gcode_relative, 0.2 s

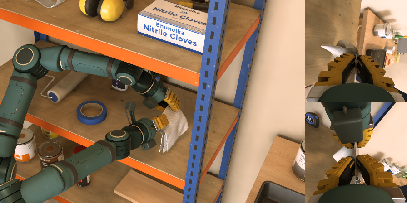R 436 534 1113, 20 96 -19, 73 -2 68, 2. L 438 616 1115, 63 34 -70, 75 -2 66, 2. Camera 859 -380 2006, -35 70 -63, 88 47 4

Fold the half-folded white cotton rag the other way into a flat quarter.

T1 G91 G1 X0.0 Y0.0 Z0.0 A0.0 B0.0 C0.0 S2.3
T2 G91 G1 X0.0 Y0.0 Z0.0 A0.0 B0.0 C0.0 S1.9
